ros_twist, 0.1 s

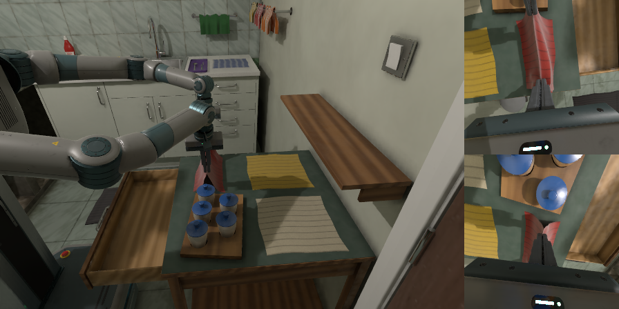R 718 87 857, 0 20 -98, -100 -1 0, 2. L 720 273 858, 0 -21 -98, -100 0 0, 2. Base. Camera 764 -714 1437, 5 84 -54, 100 -8 -2

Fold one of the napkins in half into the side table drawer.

right_twist: {linear: {x: -0.047, y: 0.003, z: 0.083}, angular: {x: 0.00, y: 0.00, z: 0.00}}
right_gripper: {position: 0.000}
left_twist: {linear: {x: -0.059, y: 0.000, z: 0.078}, angular: {x: 0.00, y: 0.00, z: 0.00}}
left_gripper: {position: 0.001}
cmd_vel: {linear: {x: 0.000, y: 0.000}, angular: {z: 0.00}}
